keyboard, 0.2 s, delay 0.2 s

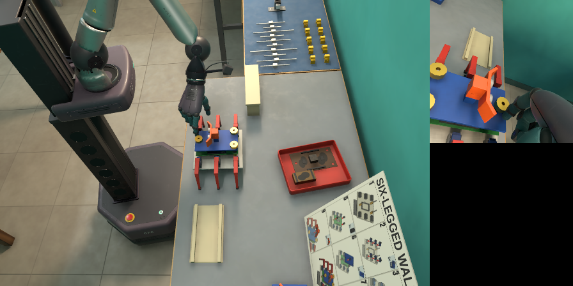R -141 857 691, 7 100 -3, -38 0 -93, 53, tips 15 -1 124, 13 91 126, 7 44 75, -10 40 66, -22 39 60. Base. Camera 972, -9 81 58, 99 12 0

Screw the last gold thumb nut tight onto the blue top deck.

> d4 s1 z2 index 1 2 0
